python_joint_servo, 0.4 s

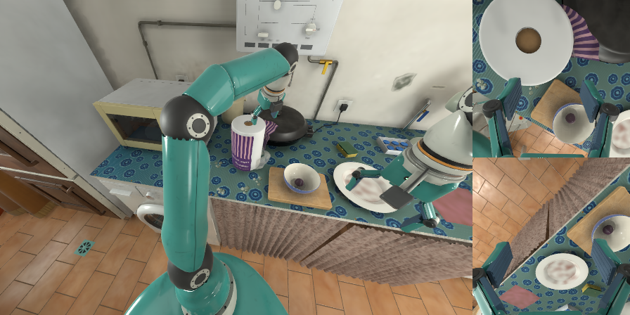R joints -42 36 56 -15 102 41, 437 30 315, 0 0 -100, 0 100 0, 96. L joints 6 13 71 -37 81 -108, 491 441 294, 17 32 -93, 97 -21 11, 74. Torso joints 530. Camera 106 66 627, 39 57 -72, 83 -56 0
right.servo_j([-0.738, 0.620, 0.982, -0.261, 1.773, 0.716])
right.gripper.move(0.096)
left.servo_j([0.106, 0.233, 1.244, -0.652, 1.405, -1.876])
left.gripper.move(0.074)
torso.move(0.530)

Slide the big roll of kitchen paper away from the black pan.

right.servo_j([-0.738, 0.621, 0.980, -0.261, 1.775, 0.716])
left.servo_j([0.306, 0.337, 1.038, -0.659, 1.328, -2.264])
